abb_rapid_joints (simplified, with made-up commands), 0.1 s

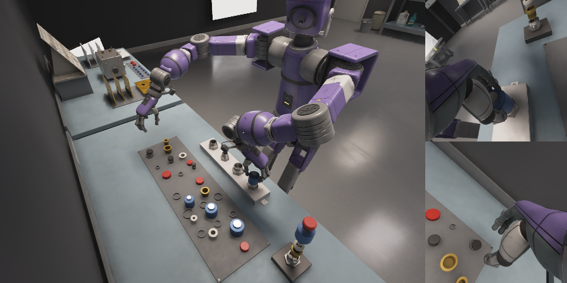R joints 97 55 -96 81 75 -45 23, 591 -301 162, -1 0 -100, 99 17 -1, 50, tips 15 14 124, 24 80 126, 7 80 125, -10 40 66. L joints 102 25 -118 104 93 -98 -164, 351 152 87, 0 0 -100, 46 -89 0, 39, tips 14 -18 124, 23 -72 125, 5 -72 125, -11 -43 56. Torso joints 517. Base. Camera 814 573 789, -41 -64 -65, -83 55 -2
T_ROB_R: MoveAbsJ [97.0,54.9,-95.6,80.6,75.0,-44.6,22.7], v10, fine, tool0;
T_ROB_R: g_MoveTo 50.2;
T_ROB_R: Set_thumb [15.0,14.4,124.4];
T_ROB_R: Set_index [24.0,79.7,125.5];
T_ROB_R: Set_middle [6.6,79.6,125.2];
T_ROB_R: Set_ring [-9.8,40.2,66.0];
T_ROB_L: MoveAbsJ [102.0,24.6,-118.1,103.6,93.2,-98.1,-163.6], v10, fine, tool0;
T_ROB_L: g_MoveTo 39.2;
T_ROB_L: Set_thumb [14.1,-18.0,124.3];
T_ROB_L: Set_index [23.2,-72.5,125.3];
T_ROB_L: Set_middle [5.4,-71.8,125.1];
T_ROB_L: Set_ring [-10.7,-42.9,55.9];
Set_torso [517.2];
Set_base [0.0,0.0,0.0];

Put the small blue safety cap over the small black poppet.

T_ROB_R: MoveAbsJ [97.0,54.9,-95.7,80.7,74.9,-44.6,22.8], v10, fine, tool0;
T_ROB_R: g_MoveTo 50.0;
T_ROB_R: Set_thumb [15.1,14.7,124.3];
T_ROB_R: Set_index [24.1,79.6,125.5];
T_ROB_R: Set_middle [6.7,79.5,125.2];
T_ROB_R: Set_ring [-9.8,40.2,65.5];
T_ROB_L: MoveAbsJ [101.2,26.3,-116.5,102.4,95.5,-97.1,-158.6], v80, fine, tool0;
T_ROB_L: g_MoveTo 47.4;
T_ROB_L: Set_thumb [15.1,-13.0,124.3];
T_ROB_L: Set_index [23.2,-78.5,125.3];
T_ROB_L: Set_middle [5.4,-77.8,125.1];
T_ROB_L: Set_ring [-10.7,-41.9,57.9];
Set_base [-0.1,-0.1,0.0];
